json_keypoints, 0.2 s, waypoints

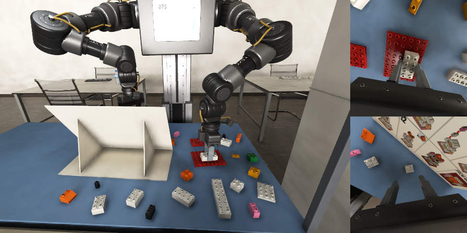R 276 -218 132, 0 0 -100, 70 -71 -1, 52. L 441 112 31, -1 0 -100, 100 8 -1, 30. Base. Camera 996 -26 436, -92 1 -38, 2 100 -2
{"right": {"points": [276.8, -218.8, 252.0, 251.0, -192.7, 132.2, 301.7, -243.8, 131.8]}, "left": {"points": [442.5, 112.3, 151.4, 466.5, 114.0, 31.2, 416.4, 110.1, 31.6]}, "base": [0.0, 0.0, 0.000]}

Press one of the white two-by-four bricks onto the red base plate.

{"right": {"points": [276.6, -218.7, 252.0, 250.9, -192.6, 132.2, 301.6, -243.7, 131.8]}, "left": {"points": [442.3, 112.2, 151.0, 451.5, 112.6, 30.9, 431.2, 111.1, 31.1]}, "base": [-0.1, 0.0, 0.001]}
